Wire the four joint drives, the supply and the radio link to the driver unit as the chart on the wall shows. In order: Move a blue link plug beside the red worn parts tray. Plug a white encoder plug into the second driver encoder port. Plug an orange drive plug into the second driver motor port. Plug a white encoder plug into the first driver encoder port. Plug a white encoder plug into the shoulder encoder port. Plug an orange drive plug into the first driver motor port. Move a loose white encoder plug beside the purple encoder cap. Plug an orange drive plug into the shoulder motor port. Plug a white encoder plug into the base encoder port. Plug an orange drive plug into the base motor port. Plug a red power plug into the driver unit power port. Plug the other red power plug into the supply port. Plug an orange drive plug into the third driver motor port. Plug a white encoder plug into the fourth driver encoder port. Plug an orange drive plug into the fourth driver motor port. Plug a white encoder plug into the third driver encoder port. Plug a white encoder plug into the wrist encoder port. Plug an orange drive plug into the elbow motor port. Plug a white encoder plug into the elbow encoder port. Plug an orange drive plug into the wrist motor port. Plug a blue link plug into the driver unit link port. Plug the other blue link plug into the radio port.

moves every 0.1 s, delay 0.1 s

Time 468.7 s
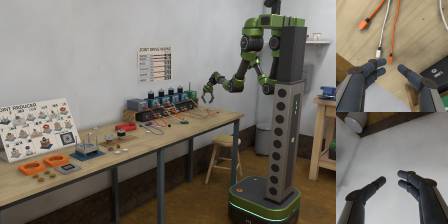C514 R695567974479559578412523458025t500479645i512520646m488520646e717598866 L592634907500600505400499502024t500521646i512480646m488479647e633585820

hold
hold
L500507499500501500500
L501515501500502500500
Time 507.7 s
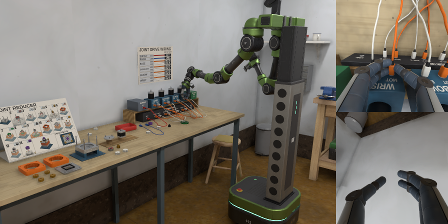C514 R695567974479559578412523458025t500479645i512520646m488520646e716598866 L540623891494600506429500430006t500512644i512491646m488487647e606570829

hold
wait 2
Lt500488495i500510496m500511496
Lt500496498i500502498m500504498
Lt500506500i500492500m500495499
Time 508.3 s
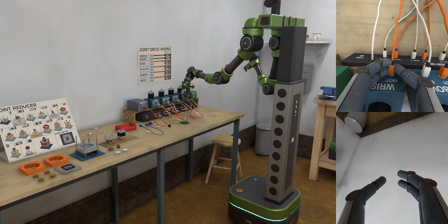C514 R695567974479559578412523458025t500479645i512520646m488520646e717598866 L540623891494600506429500430006t500512644i512491646m488487647e606570829

Lt500509501i500489500m500493500
Lt500509501i500488501m500492500
Li500493501m500495501
Lt500502500i500498500m500498500
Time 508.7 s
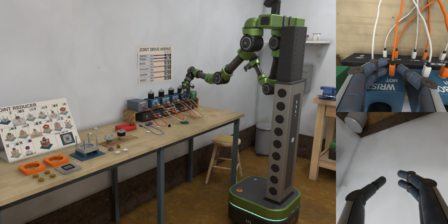C514 R695567974479559578412523458025t500479645i512520646m488520646e717598866 L540623891493600507429500430023t500521645i512481646m488481646e606571829

hold
L503494497t500499500
L507486493
L515477486502500502500
L525471476506500506500
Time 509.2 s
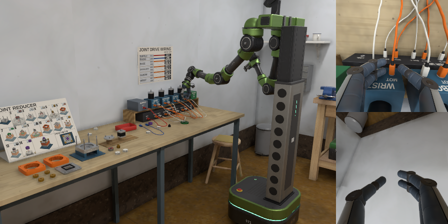C514 R695567974479559578412523458025t500479645i512520646m488520646e717598866 L541621890493600507429500430024t500521645i512480646m488480646e607572828

L534471467509500509500
L540473461511500511500
L543476460511500511500
L544480459511500512500
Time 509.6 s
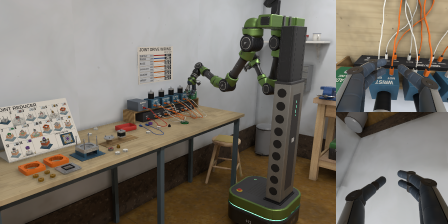C514 R695567974479559578412523458025t500479645i512520646m488520646e717598866 L551611880484597516429500430024t500521645i512480646m488480646e618585815

L543482459511500512500
L543484459511500511500
L539486463510500509500
L532489469507500506500
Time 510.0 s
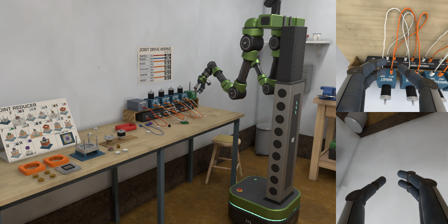C514 R695567974479559578412523458025t500479645i512520646m488520646e717598866 L567604866470590530429500430024t500521645i512480646m488480646e633595796

L522492479
L511496489501500501500
hold
hold
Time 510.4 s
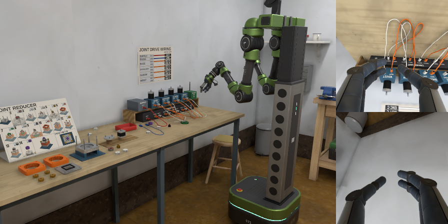C514 R695567974479559578412523458025t500479645i512520646m488520646e717598866 L576600858465586536429500430024t500521645i512480646m488480646e640598785

hold
hold
B500503500
B500512501
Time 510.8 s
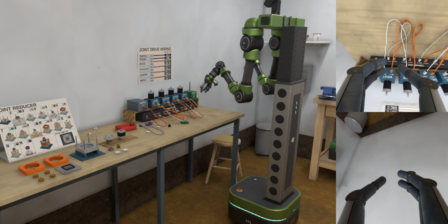C514 R695567974479559578412523458025t500479645i512520646m488520646e717598866 L575601858465587536429500430024t500521645i512480646m488480646e640598784

B500526501
B500539502
B500549502
B500556503
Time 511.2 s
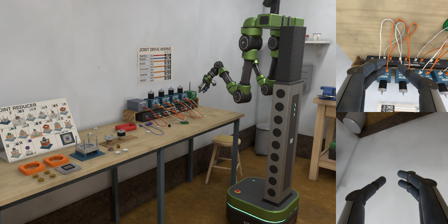C514 R689568968478560577412523458025t500479645i512520646m488520646e709598859 L569600851464587535429500430024t500521645i512480646m488480646e633598777

B500561503
B500562503
B500559503
B500553503
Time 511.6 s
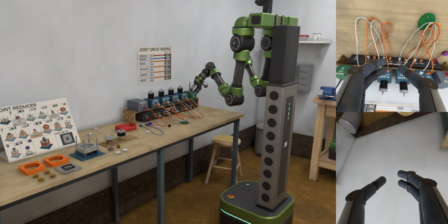C514 R668567948478559577413523457025t500479645i512520646m488520646e691598840 L550601830465587535430500429024t500521645i512480646m488480646e615598758

B500545503
B500535502
B500522501
B500509500
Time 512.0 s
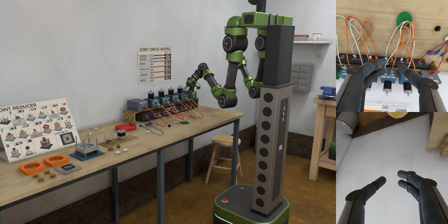C514 R652567932477559577413524456025t500479645i512520646m488520646e676598826 L535601814465587535430501428024t500521645i512480646m488480646e602598743

hold
hold
hold
hold
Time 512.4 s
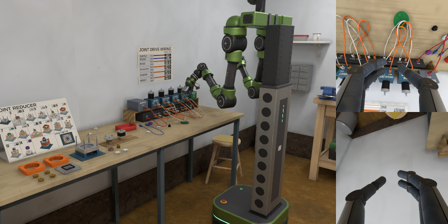C514 R652567932477560577413523456025t500479645i512520646m488520646e675598824 L535600813464587535430500428024t500521645i512480646m488480646e600598741

hold
hold
hold
hold
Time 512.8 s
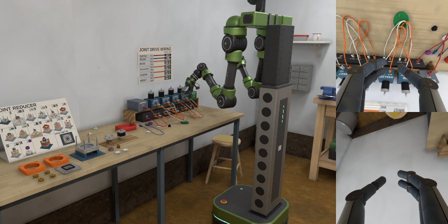C514 R651567931477559577413523456025t500479645i512520646m488520646e675598824 L534601812464587535430500428024t500521645i512480646m488480646e600598741

hold
hold
hold
L491504494
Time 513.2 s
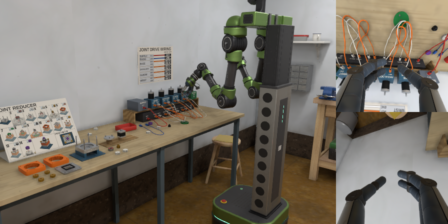C514 R652567932477559577413523456025t500479645i512520646m488520646e675598824 L534600813464587535430500428024t500521645i512480646m488480646e600598741

L480508490
L467513484498501498500
L458516480496501496500
L452517477494502495500
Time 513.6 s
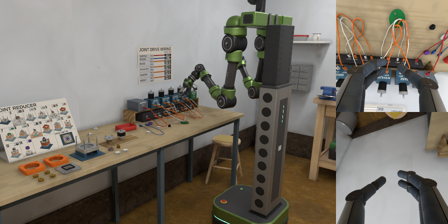C514 R652567932477559577413523456025t500479645i512520646m488520646e675598824 L528603810465587535430500429024t500521645i512480646m488480646e599598740

L449516476493502494500
L447514476493502494500
L447512476493502494500
L447511475493502495500
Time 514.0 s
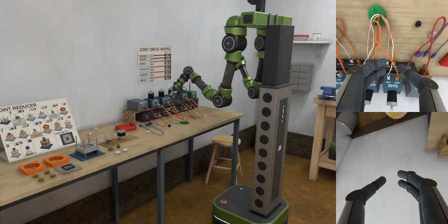C514 R651567932477559577413523456025t500479645i512520646m488520646e675598824 L510610802473592528428500431024t500521645i512480646m488480646e592597744

L447509475493502495500
L446508475493502495500
L446507475493502495500
L447510476494502494500
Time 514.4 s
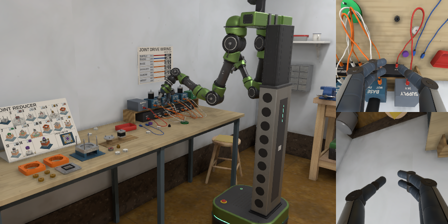C514 R651567932477559577413523456025t500479645i512520646m488520646e675598824 L490614794481596521426500433024t500521645i512480646m488480646e579593748

L448513476494502494500
L450518477493502494500
L452524478493502495500
L457530480493502495500
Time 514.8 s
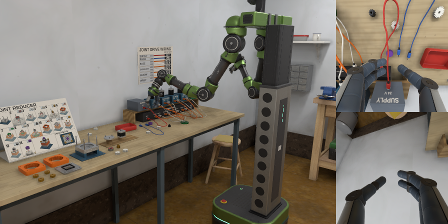C514 R651567932477559577413523456025t500479645i512520646m488520646e675598824 L471619785490599513424501435024t500521645i512480646m488480646e564587751

L462535483494502495500
L471533487495502497500
L480527490497501499500
L490516495
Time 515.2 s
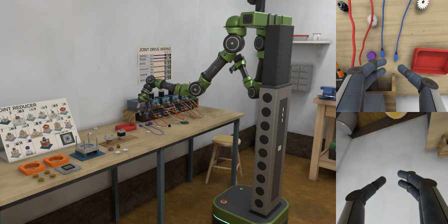C514 R651567932477559577413523456025t500479645i512520646m488520646e675598824 L456631778497600505423501437024t500521645i512480646m488480646e551578753

hold
L501501500
hold
hold
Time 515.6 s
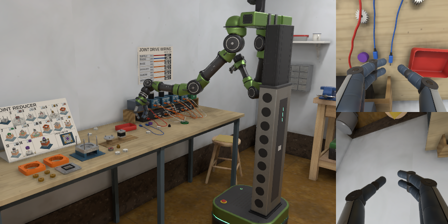C514 R651567931477559577413523456025t500479645i512520646m488520646e675598824 L453635777497600504422500437024t500521645i512480646m488480646e549576753

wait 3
L501499500
hold
hold
L501507501
L502515501
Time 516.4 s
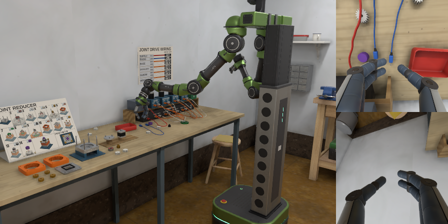C514 R651567932477559577413523456025t500479645i512520646m488520646e675598824 L453635777496600504422500437024t500521645i512480646m488480646e549576753

L502524501500499500500
L502528501
L502527501500499500500
L501522501
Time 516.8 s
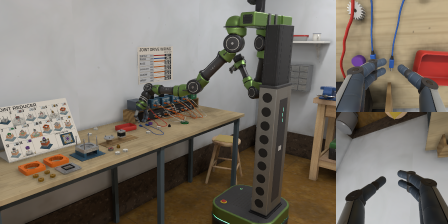C514 R651567932477559577413523456025t500479645i512520646m488520646e675598824 L454644778497600504423500436024t500521645i512480646m488480646e548576754

L501516500
L501511500
L502507500
L501503500
